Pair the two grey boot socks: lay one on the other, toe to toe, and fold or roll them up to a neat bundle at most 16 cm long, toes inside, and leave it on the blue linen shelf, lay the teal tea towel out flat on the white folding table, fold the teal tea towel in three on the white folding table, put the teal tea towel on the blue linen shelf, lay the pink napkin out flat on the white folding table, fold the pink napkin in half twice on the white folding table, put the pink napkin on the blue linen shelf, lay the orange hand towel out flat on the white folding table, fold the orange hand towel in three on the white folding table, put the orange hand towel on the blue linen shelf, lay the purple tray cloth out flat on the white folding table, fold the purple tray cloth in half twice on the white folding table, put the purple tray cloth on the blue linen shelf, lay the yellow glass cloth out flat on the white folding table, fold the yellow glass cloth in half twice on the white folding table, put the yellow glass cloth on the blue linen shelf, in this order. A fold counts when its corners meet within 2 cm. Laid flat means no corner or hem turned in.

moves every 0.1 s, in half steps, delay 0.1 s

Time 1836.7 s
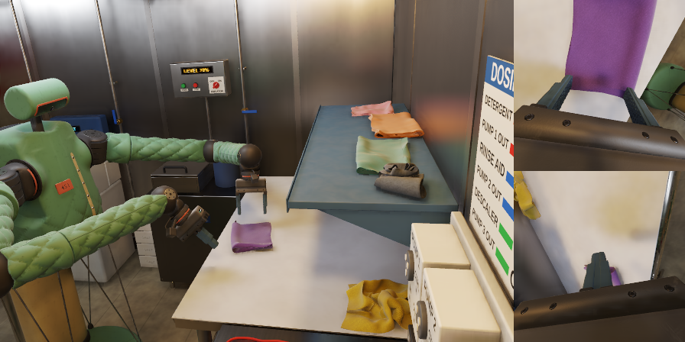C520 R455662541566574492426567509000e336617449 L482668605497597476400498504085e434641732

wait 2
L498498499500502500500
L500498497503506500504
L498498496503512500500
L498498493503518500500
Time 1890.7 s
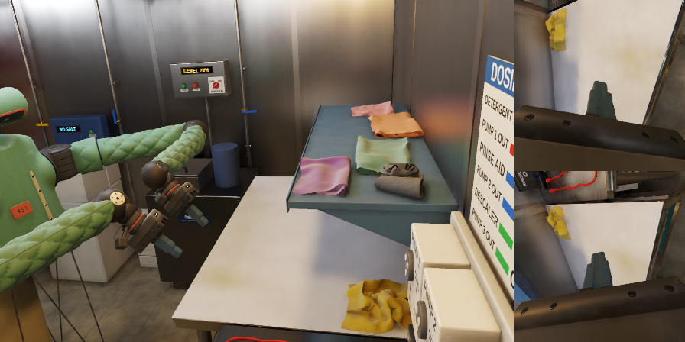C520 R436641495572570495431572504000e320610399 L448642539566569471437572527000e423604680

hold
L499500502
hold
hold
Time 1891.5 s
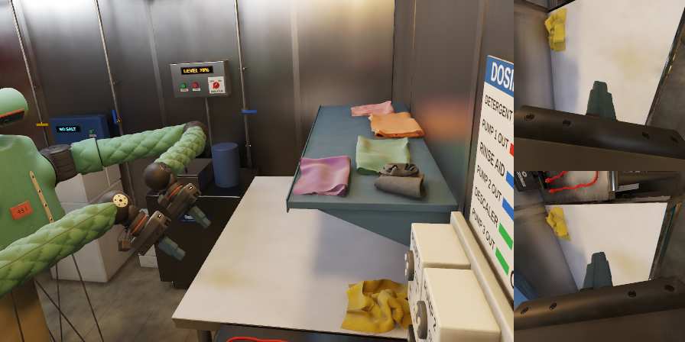C520 R439643494572570495431572504000e320611399 L451643538566569471436572527000e424605679

R562526482 L564526484
R575528480 L572528477e509518471
R582528475e540518524 L576530476
R582528475 L575528477500498500500e510522464
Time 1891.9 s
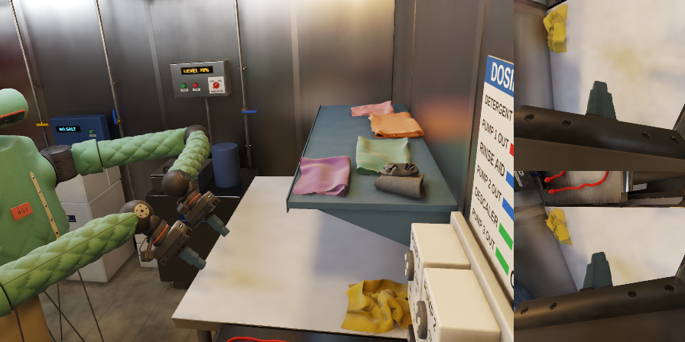C520 R455649489571570495430572504000e326615402 L467650533566569471436572527000e425608676

R575526477e542516525 L571522479
R570530476 L569524480
R568512479 L571508479
R568516482 L573516476
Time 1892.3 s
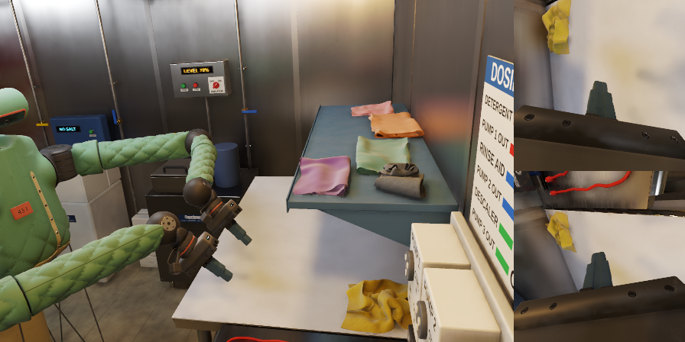C520 R471655484571570495430572504000e333617406 L483655528566570472436572527000e427611669

R576512478498498499500 L581514469500502500500
R583514474e554510538 L585516465
R587516469 L586516463e510516430
R583516468500500500500e555514544 L581514464
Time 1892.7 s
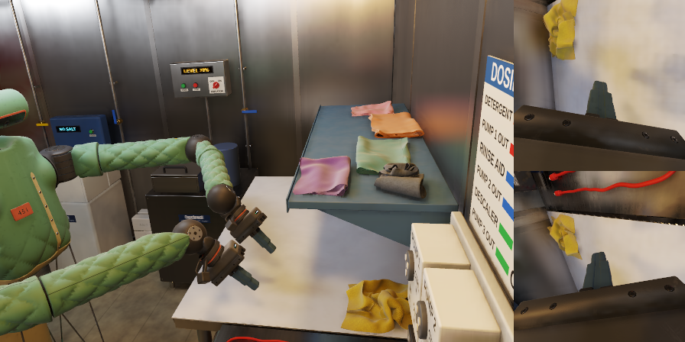C520 R489660478571570496430572503000e341619412 L501660521565570472436571528000e429615659

R580512468500500500500 L576506463500502500500
R569518472 L567514465
R562504474500498500500 L560506467
R551502478 L550506472e500514432
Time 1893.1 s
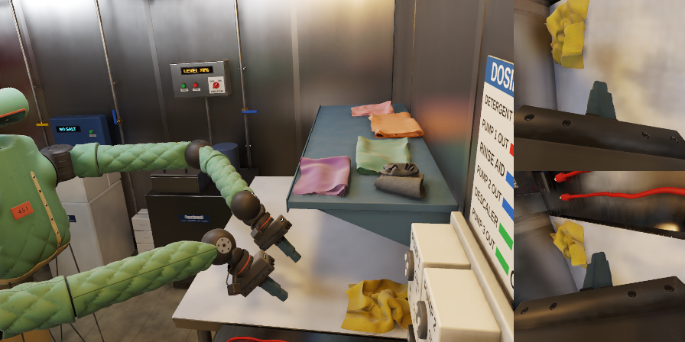C520 R506664471571571496430571503000e350621419 L518663512565571472435571529000e430616646

R539500486 L535502477
R526498491 L520498486
R511496496 L507498495
hold
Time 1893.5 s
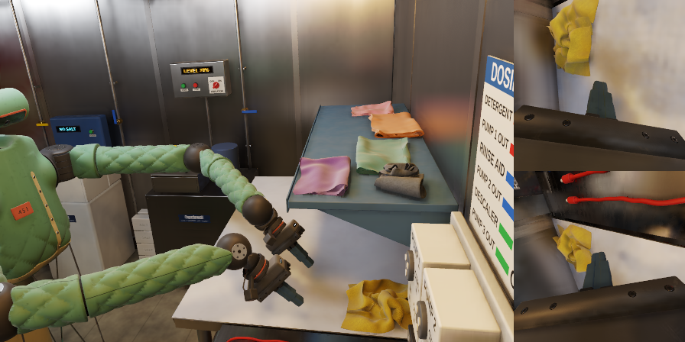C520 R514665467571571497429571503000e355621424 L525664508565571472435571529000e431617637

L499496502499500502500
hold
hold
hold
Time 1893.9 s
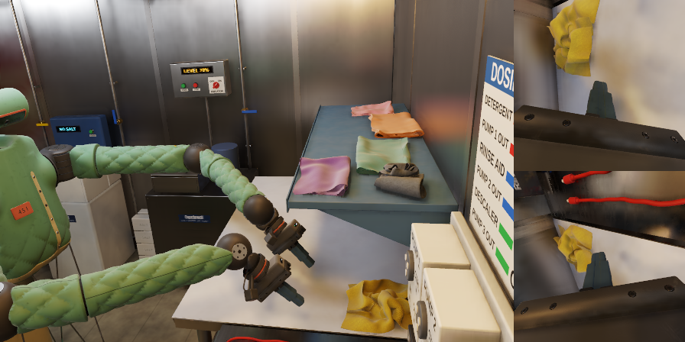C520 R514664467571571497430571503000e355621424 L525664508564571471435571528000e431617636

hold
R498496506 L497496503
R499496507 L499496507
hold
R499496504
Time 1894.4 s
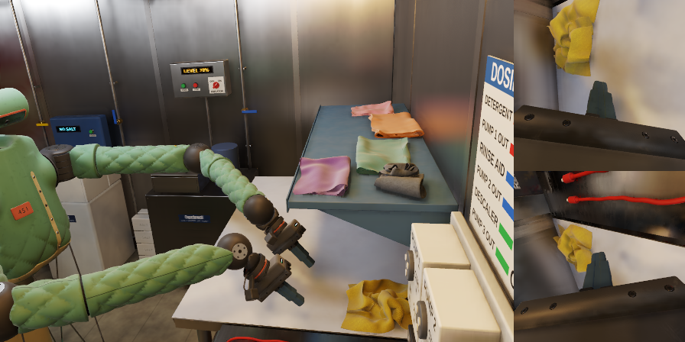C520 R514665468571571497430571503000e356621425 L526664508564571471435571528000e431617637

hold
hold
R509498505 L507500501
R522500505500498500500 L520504498500502500500
R540504505 L536508494
